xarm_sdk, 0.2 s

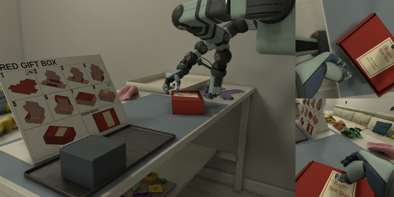R 535 2 864, -41 47 -78, 85 50 -15, 31, tips 12 18 104, 20 61 105, 5 61 106, -8 34 56. L 391 -73 858, 66 -48 -58, 41 -41 81, 4, tips 12 -28 104, 13 -53 106, 5 -37 62, -8 -34 56. Base. Camera -219 1002 1123, 65 -72 -23, -74 -67 1
right.set_servo_cartesian([534.6, 2.1, 863.7, -169.3, -37.2, 114.1])
right.set_gripper_position(322)
right.move_thumb(11.7, 17.6, 104.4)
right.move_index(20.0, 60.7, 105.3)
right.move_middle(5.3, 60.8, 105.6)
right.move_ring(-8.2, 33.7, 55.5)
left.set_servo_cartesian([391.4, -73.1, 857.8, 125.4, -4.2, 50.6])
left.set_gripper_position(41)
left.move_thumb(12.3, -28.4, 104.2)
left.move_index(12.7, -53.1, 105.9)
left.move_middle(5.0, -36.7, 62.4)
left.move_ring(-8.1, -34.1, 55.7)
base.move(0.0, 0.0, 0.0)

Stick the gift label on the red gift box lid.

right.set_servo_cartesian([531.7, 14.1, 856.6, -153.4, -32.9, 104.9])
right.set_gripper_position(319)
right.move_thumb(12.9, 17.7, 104.4)
right.move_index(20.0, 60.1, 105.3)
right.move_middle(5.2, 60.9, 105.5)
right.move_ring(-8.3, 33.8, 54.9)
left.set_servo_cartesian([393.9, -69.9, 841.1, 125.2, -4.1, 50.7])
left.set_gripper_position(31)
left.move_thumb(12.5, -28.6, 104.0)
left.move_index(12.6, -51.0, 105.4)
left.move_middle(4.9, -36.7, 62.6)
left.move_ring(-8.1, -34.1, 55.8)
